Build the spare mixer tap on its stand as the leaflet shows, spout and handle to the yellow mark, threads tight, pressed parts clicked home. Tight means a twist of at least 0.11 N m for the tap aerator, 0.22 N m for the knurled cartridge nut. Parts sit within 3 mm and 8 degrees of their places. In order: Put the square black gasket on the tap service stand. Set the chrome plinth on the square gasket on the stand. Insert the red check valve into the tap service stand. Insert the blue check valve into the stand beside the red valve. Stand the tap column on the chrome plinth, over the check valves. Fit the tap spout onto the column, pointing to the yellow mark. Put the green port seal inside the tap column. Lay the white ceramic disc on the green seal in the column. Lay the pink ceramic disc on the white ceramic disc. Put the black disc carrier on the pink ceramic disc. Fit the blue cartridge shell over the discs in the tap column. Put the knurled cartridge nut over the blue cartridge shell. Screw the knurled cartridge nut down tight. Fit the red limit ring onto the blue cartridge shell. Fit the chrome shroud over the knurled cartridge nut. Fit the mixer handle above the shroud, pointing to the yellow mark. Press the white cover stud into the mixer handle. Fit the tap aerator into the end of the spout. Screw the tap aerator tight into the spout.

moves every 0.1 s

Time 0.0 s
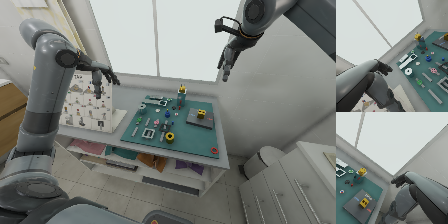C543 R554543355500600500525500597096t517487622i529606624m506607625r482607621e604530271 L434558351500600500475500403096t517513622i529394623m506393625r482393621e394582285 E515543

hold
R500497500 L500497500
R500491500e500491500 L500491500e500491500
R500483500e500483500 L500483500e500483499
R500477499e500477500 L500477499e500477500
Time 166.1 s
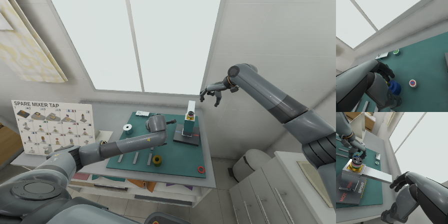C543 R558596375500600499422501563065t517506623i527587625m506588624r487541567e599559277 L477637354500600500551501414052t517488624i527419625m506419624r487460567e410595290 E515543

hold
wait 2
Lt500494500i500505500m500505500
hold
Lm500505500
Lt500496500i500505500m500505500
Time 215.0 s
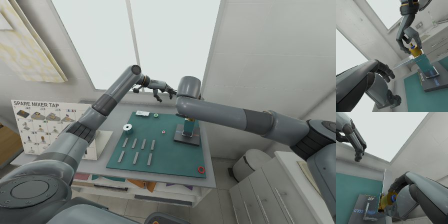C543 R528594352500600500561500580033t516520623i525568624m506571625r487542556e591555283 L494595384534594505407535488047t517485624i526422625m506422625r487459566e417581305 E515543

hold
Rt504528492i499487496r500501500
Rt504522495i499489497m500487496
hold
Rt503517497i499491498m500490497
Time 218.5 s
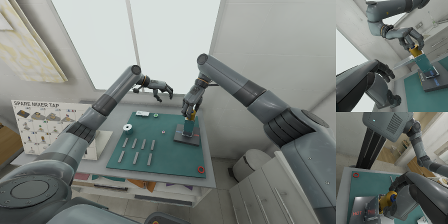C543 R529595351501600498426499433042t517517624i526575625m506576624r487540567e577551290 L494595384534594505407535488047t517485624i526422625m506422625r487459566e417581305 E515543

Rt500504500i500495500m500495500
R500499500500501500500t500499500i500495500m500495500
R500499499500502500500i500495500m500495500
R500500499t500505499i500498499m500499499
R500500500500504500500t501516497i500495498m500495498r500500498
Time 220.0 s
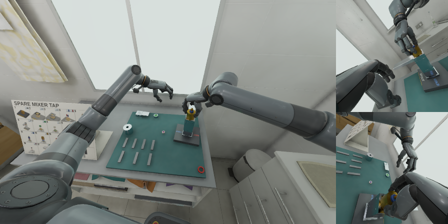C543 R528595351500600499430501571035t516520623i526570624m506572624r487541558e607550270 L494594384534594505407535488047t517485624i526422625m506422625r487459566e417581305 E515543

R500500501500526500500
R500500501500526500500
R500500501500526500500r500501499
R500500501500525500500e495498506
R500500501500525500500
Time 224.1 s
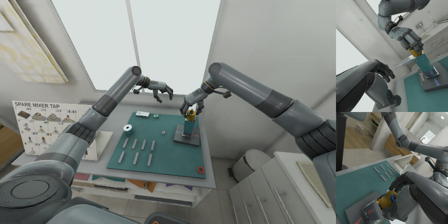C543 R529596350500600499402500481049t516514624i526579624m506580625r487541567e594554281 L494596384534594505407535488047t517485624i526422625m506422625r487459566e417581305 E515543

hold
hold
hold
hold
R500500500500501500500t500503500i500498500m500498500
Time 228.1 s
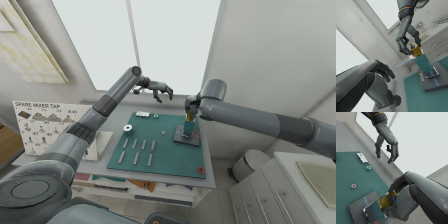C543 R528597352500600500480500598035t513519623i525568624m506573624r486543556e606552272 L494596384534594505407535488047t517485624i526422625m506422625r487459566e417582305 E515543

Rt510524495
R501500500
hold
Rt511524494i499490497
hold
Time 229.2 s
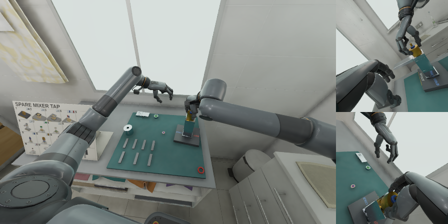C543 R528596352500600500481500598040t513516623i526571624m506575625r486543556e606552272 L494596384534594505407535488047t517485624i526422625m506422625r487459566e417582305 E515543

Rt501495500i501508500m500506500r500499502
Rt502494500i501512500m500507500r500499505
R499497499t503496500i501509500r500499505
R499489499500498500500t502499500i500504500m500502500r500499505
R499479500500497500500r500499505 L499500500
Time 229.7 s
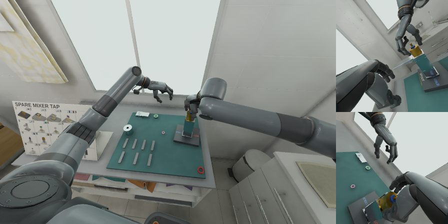C543 R528594352500600500480500598054t516511623i527582624m506582625r487541561e606551272 L494596384534594505407535488047t517485624i526422625m506422625r487459566e417582305 E515543

R499467500500495500500t501501500r500499505
R501457496500492500500
R504452483500485500500e510475488
R509456466500479500500 L501499499
R513473450500476500500
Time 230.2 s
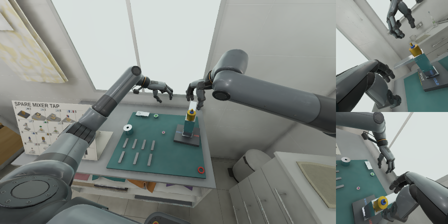C543 R529573344500600500459500591053t517512623i527582625m506582625r487540566e611540266 L494596384535594505407535488047t517485624i526422625m506422625r487459566e417581305 E515543

R516490440500474500500
R517501438500472500500
R517511443499472499500
R518532459499472499500e516502458
R517551475499473500500
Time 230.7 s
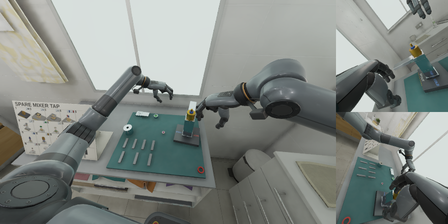C543 R538576316501600502420500560053t517512623i527582625m506582625r487540566e623539242 L494596384534594505407535488047t517485624i526422625m506422625r487459566e417581306 E515543

R510561482499478500500
R502564483499484500500
R498564481499487500500
R497562481500488500500
R498561482500488500500e499523499
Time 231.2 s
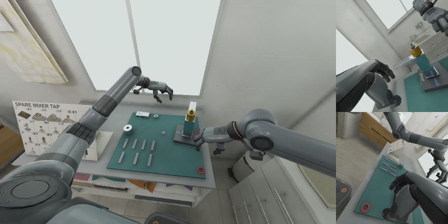C543 R540610306500600501405500532053t517512623i527582625m506582625r487540566e625552236 L494596384534594505407535488047t517485624i526422625m506422625r487459566e417582305 E515543

R498558483500489499500 L500500500
R499547488500492499500
R499533493500495500500
R499516497
R500505499
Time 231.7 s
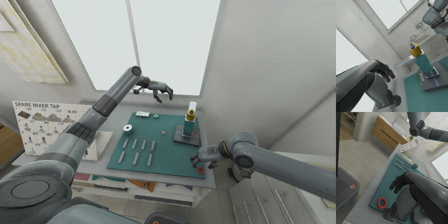C543 R539632300500600500402500519053t517512623i527582625m506582625r487540566e624561236 L494596384534594505407535488047t517485624i526422625m506422625r487459566e417581305 E515543

hold
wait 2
Rt500497501i500504501m500494498
Rt500489501i501512502m500481488
Rt500481500i502518501m500468471
Rt500480498i501516499m500469458
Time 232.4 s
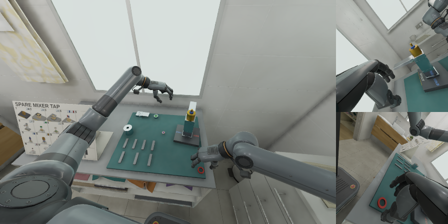C543 R539632300500600501402500519060t517502625i528594626m506562613r487540566e624561236 L494596384534594505407535488047t517485624i526422625m506422625r487459566e417581305 E515543

Rt500485497i501512497m500481466
hold
Rm500498493
Rm500500495
hold
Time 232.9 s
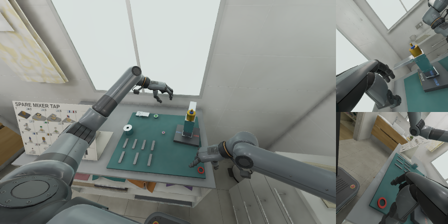C543 R539632300500600501402500519069t516487622i529602625m506543577r487540566e624561236 L494596384534594505407535488047t517485624i526422625m506422625r487459566e417581305 E515543

hold
R500506500t501512502i500497500
R500511500t500516501i499492500
R500511500t500517497i499490500
R501507500499500500500t500513491i499493499
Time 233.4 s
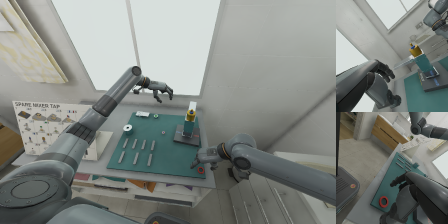C543 R539635300500600500402500519050t517502623i528593626m506544575r487540566e624563237 L494596384534594505407535488047t517485624i526422625m506422625r487459566e417581305 E515543

R501505500t500513485i499493493
R500504500t500511488i499490488
R500505500t500504494i499489485
R500506500t500503497i499491489
R500513500t500503499i500498499
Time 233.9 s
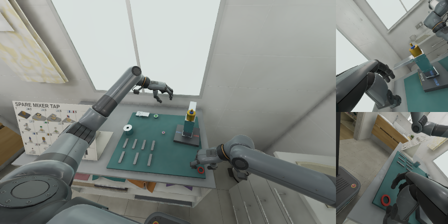C543 R540638300500600500402500519029t517515609i527578611m506544575r487540566e623565237 L494596384534594505407535488047t517485624i526422625m506422625r487459566e417581305 E515543

R500520500t501509498i500496502m500500497r500500498
R500519500t500501500i500502500m500501500r500500501
R500513500500499500500t501504499i500496496m500500499r500500499
R500506499t500507498i499491495m500500497r500500497
R500503499t501512497i499486494r500500497
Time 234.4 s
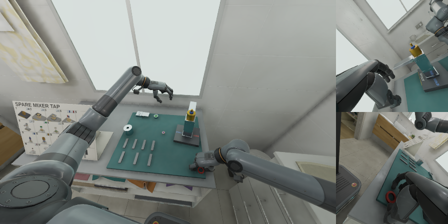C543 R539646300500600499402500518020t518522607i526574608m506544573r487540565e622569238 L494596384534594505407535488047t517485624i526422625m506422625r487459566e417581305 E515543

Rt499495501i500501501m500500502r500500502
Rt500491502i501507502
Rt500489502i501508502
Rt500492501i501507502
Ri501506501
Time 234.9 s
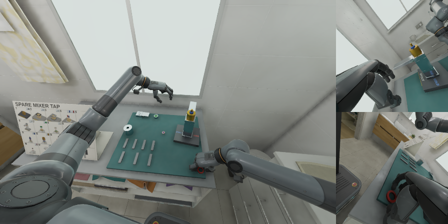C543 R540646300500600500402500518026t517516608i526574608m506544575r487540567e622569238 L494596384534594505407535488047t517485624i526422625m506422625r487459566e417582305 E515543

Rt500501500
Ri501505502
hold
Rt500503500i500500502
Rt500506500i500496501
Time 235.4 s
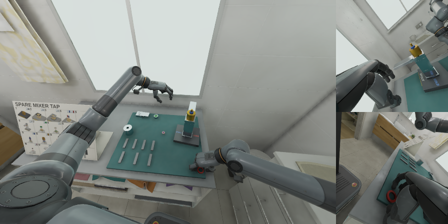C543 R540646300500600499402500518026t518517608i527575608m506544575r487540567e622569238 L494596384534594505407535488047t517485624i526422625m506422625r487459566e417581305 E515543

hold
R500501500i500495500
Rt500499499i500495500
Ri500495500
Ri500495500
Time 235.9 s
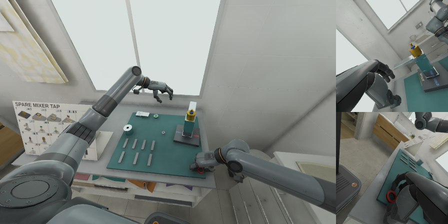C543 R539645300500600499402500518022t517519608i526570609m506544575r487540567e622569238 L494596384534594505407535488047t517485624i526422625m506422625r487459566e417581305 E515543

Rt500499500i500495500
Ri500495500
Ri500495500
R501500500i500495500
Ri500495500
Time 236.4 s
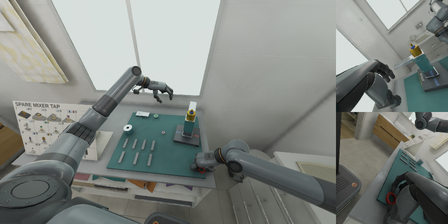C543 R539646300500600499402500518019t517518608i525563609m506544575r487540567e622569238 L494596384534594505407535488047t517485624i526422625m506422625r487459566e417581305 E515543

Ri500495500
Ri500500501
Rt500504500i500499499m500500499r500500499
Rt501507499i500497498m500500497r500500497
Rt501508499i500495497
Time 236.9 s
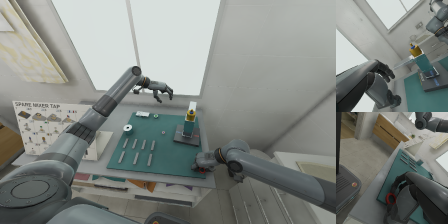C543 R540645300500600499402500518016t517520608i525562609m506544574r487540566e622569238 L494596384534594505407535488047t517485624i526422625m506422625r487459566e417581305 E515543

Rt500505498i499494497m500500497r500500497
Rm500500497r500500497
Rm500500497r500500497
Rt500503498m500500497r500500497
hold
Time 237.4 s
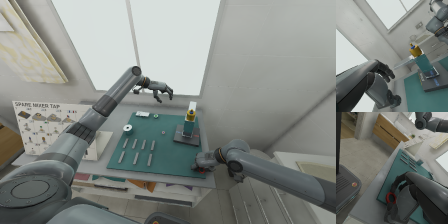C543 R540645300500600499402500518015t518522608i525563609m506544569r487540561e622569238 L494596384534594505407535488047t517485624i526422625m506422625r487459566e417581305 E515543

Rm500500497r500500497
hold
R499497500
R499490501m500500497r500501498
R499481505500498500500
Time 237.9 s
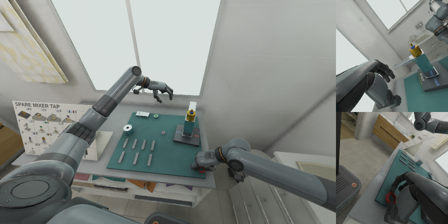C543 R539642301500600499402500518015t518522608i525563609m506544565r487541558e622568238 L494596384534594505407535488047t517485624i526422625m506422625r487459566e417581305 E515543

R498474510500495500500
R496466518500491500500i499492496m500501499r500502499
R494458526500487500500
R492452531500485500500
R492449532499484500500
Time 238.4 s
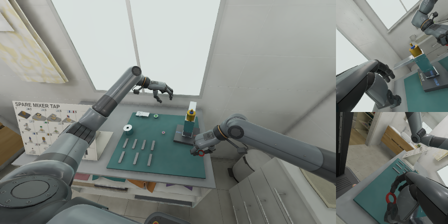C543 R537624311500600500400500499015t518522608i525563609m506545564r486543556e619563249 L494596384534594505407535488047t517485624i526422625m506422625r487459566e417581305 E515543

R492449532499484500500
R493449532500484500500e479484539
R493449532500484500500
R492450532500484500500
R491454536500482500500
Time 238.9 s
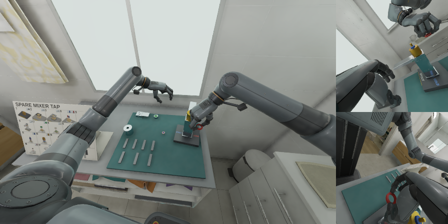C543 R533597329500600500405499469015t518522608i525563609m506545564r486543556e608556269 L494596384534594505407535488047t517485624i526422625m506422625r487459566e417582305 E515543

R491461542500479500500
R490475545500478500500
R490495543500479499500
R493510532500484499500
R497517516501492499500t500505498i499490496
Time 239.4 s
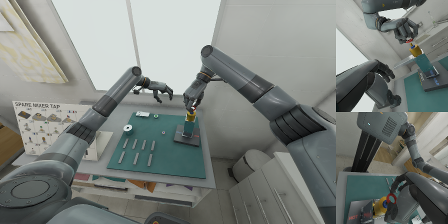C543 R528588350499600498424498435015t517523608i525562609m506545564r486543556e579549289 L494597384534594505407535488047t517485624i526422625m506422625r487459566e418582305 E515543

R500516505
R502509500501500499500
hold
hold
hold
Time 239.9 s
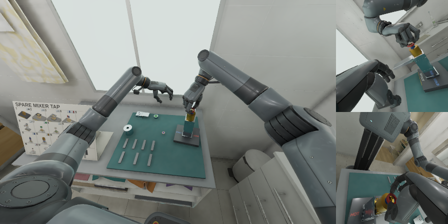C543 R528591351500600499424499435014t517524609i525563610m506545564r486543556e577550290 L494596384534594505407535488047t517485624i526422625m506422625r487459566e417582305 E515543

hold
R501500500498500501500
R501500500494500501500
R500500501491500501500
R500501501489500501500
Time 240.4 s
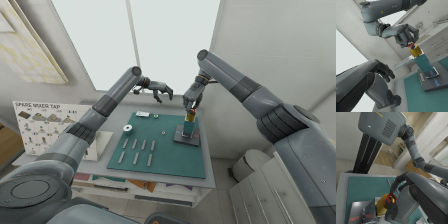C543 R528591351498599489424492435014t517524609i525563610m506545564r486543556e572549291 L494596384534594505407535488047t517485624i526422625m506422625r487459566e417582305 E515543

R500502501491500501500
R500503500494500501500
R501501499
hold
hold
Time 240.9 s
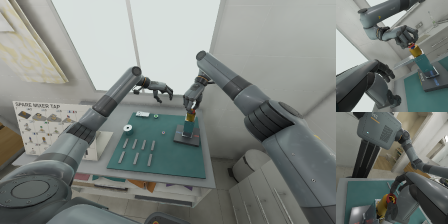C543 R529592351497598481424486436014t517524609i525563610m506545564r486543556e563548293 L494596384534594505407535488047t517485624i526422625m506422625r487459566e417582305 E515543

hold
hold
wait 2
R500500500500500501500
R500501499499500502500
R500502499
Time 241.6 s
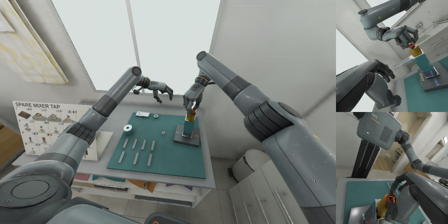C543 R529593351496598481425484436014t517524609i525563610m506545564r486543556e563548293 L494596384534594505407535488047t517485624i526422625m506422625r487459566e417582305 E515543

R500504500
R500504500
R500504499
R500504500
R500504500
